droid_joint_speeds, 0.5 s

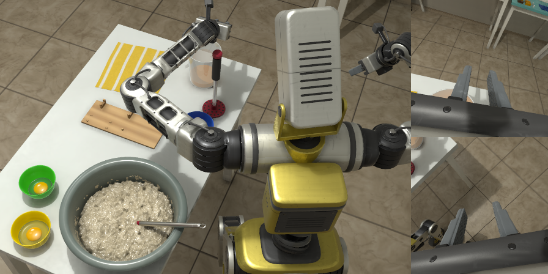R joints 87 79 -70 124 -88 73 13, 423 -266 257, 43 29 -85, 55 -84 0, 44. L joints 78 44 -76 90 53 -40 -147, 658 151 237, 79 -36 -49, -41 -91 1, 28. Torso joints 327. Base. Camera -686 296 1403, 60 -5 -80, -4 -100 3

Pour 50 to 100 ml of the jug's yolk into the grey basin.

[0.00, 0.00, 0.00, 0.00, 0.00, 0.00, 0.00, 0.60, -0.16, 0.36, -0.33, -0.29, -0.16, 1.18, 0.06, 0.75, 0.000, 0.000, 0.000, 0.000]
